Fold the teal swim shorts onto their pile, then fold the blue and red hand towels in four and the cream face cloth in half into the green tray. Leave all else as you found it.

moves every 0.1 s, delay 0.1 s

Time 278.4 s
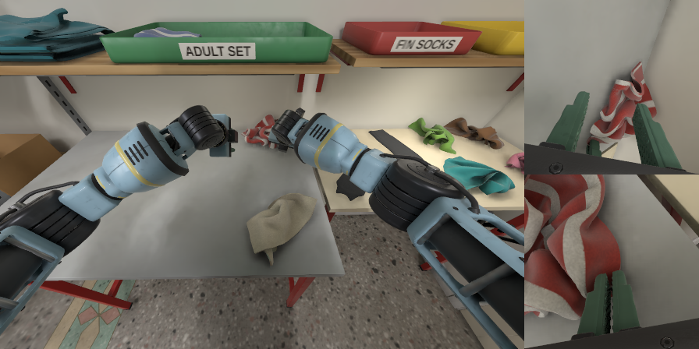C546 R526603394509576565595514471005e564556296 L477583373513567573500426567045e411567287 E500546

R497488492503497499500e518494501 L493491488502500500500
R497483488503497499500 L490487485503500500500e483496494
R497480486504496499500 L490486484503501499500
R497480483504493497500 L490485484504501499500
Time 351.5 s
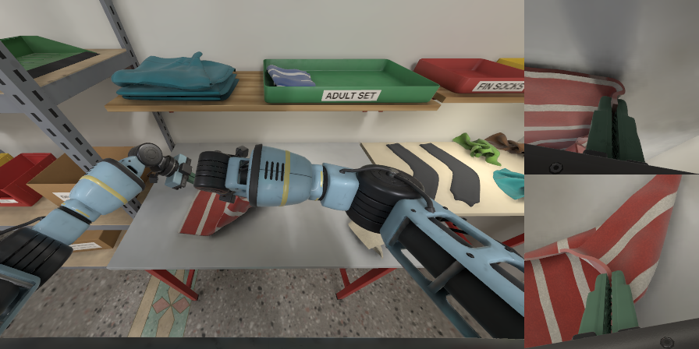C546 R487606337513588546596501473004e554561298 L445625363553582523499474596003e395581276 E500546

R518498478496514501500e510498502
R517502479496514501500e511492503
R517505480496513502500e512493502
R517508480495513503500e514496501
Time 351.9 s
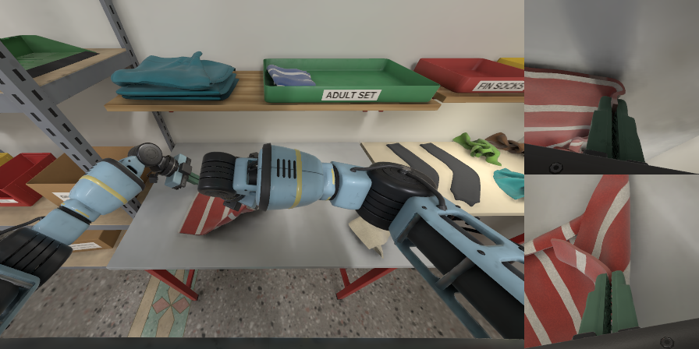C546 R494606328519591538589501454004e559560298 L445625363553582523499474596003e395581276 E500546

R517511480495513503500e514497501
R516512482495513502500e512497501
R513512485496511502500e511496501
R512513487497510503500e512496501
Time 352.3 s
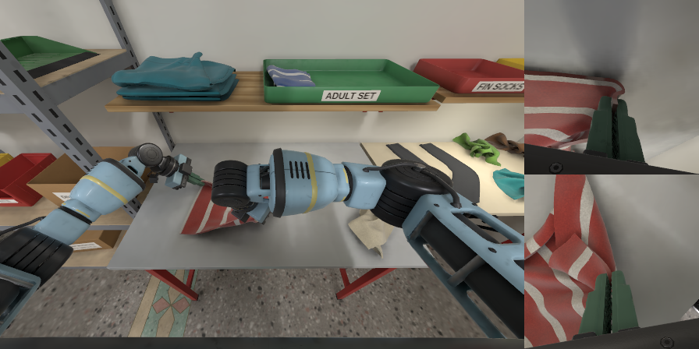C546 R501611319522594527578500437004e565559299 L445625363553582523499474596003e395581276 E500546

R511514488497509503500e512502499
R511515489496508503500
R509516490496508503500
R508517491497508502500
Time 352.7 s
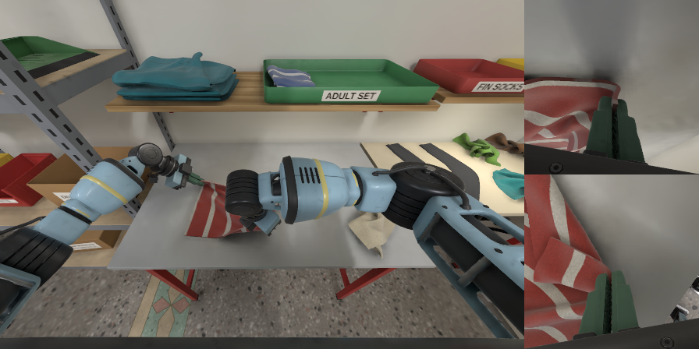C546 R506617314520596520569501428004e570560298 L445625363553582523499474596003e395581276 E500546

R507516492498506502500
R506514494498505502500
R504509497
R501503499499502501500
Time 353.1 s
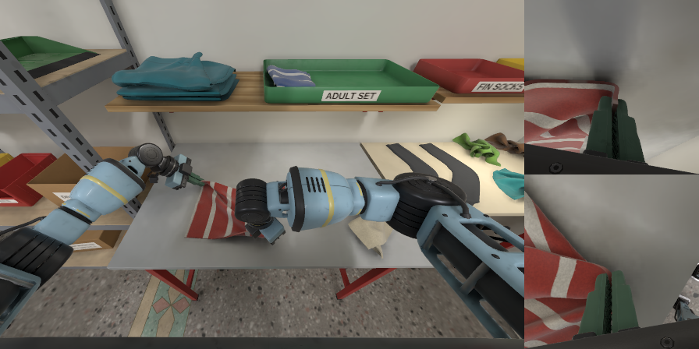C546 R509624311519597515562500422004e574565297 L445626363553582523499474596003e395581276 E500546

R500500500500501500500
R500500500
R500500500500500500509
R500501500
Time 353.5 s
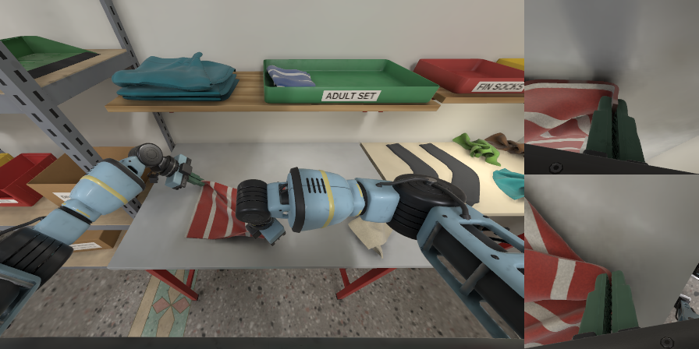C546 R509624311519597515561500421004e574566297 L445626363553582523499474596003e395581276 E500546

R500502500500500500517
R500502500
R499502500
hold
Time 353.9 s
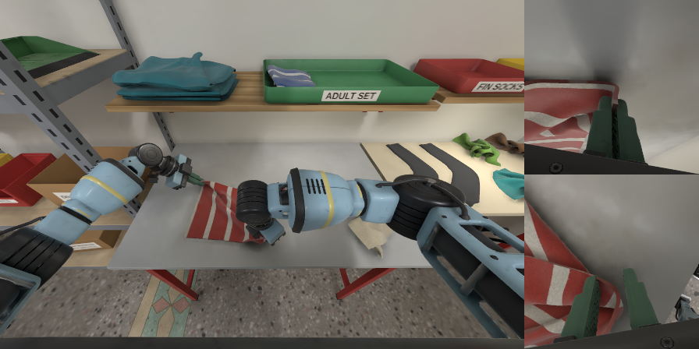C546 R509625311519597515561500421025e574566296 L445626363553582523499474596003e395581276 E500546

R500501500
hold
hold
R498489498500500500504
R496479497500500501506
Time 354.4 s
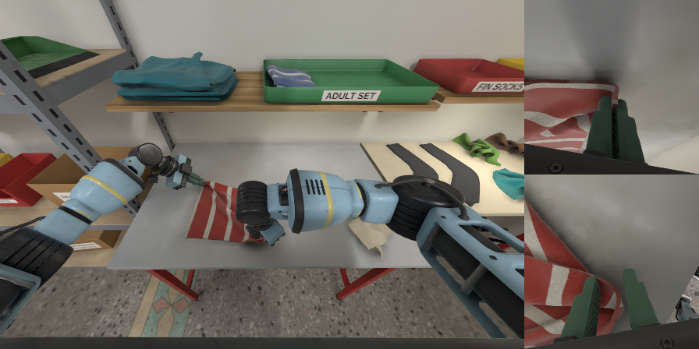C546 R509625311519597515561500421025e574566296 L445626363553582523499474596003e395581276 E500546

R498479499501502503500
R502484501502505505500
R509488506502507507500
R514491510503509510505
